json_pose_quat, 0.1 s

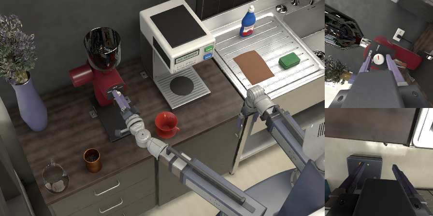R 464 -170 16, 0 0 -100, 0 -100 0, 80. L 728 359 262, 100 1 4, 4 -50 -87, 42. Camera -374 741 1856, 49 -27 -83, -47 -88 1
{"right": {"position": [0.464, -0.170, 0.016], "rotation": [0.001, 1.000, 0.000, 0.000], "gripper": 0.080}, "left": {"position": [0.728, 0.359, 0.262], "rotation": [0.363, -0.602, 0.345, -0.622], "gripper": 0.042}}

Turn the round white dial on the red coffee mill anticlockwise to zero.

{"left": {"position": [0.729, 0.358, 0.262]}}
